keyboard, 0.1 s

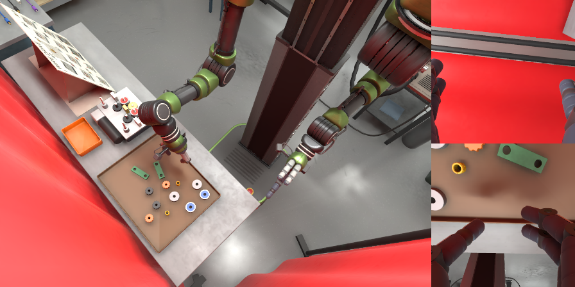R -82 915 385, -1 100 2, -78 -2 63, 41, tips 0 -30 146, 12 28 147, -12 28 146. L 240 786 234, -66 -7 -75, -5 100 -5, 126, tips 0 75 145, 12 -74 147, -12 -74 147. Base. Camera 1857, 6 90 43, 100 -7 0

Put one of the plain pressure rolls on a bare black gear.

R> d15 f2 s17 q5 x1
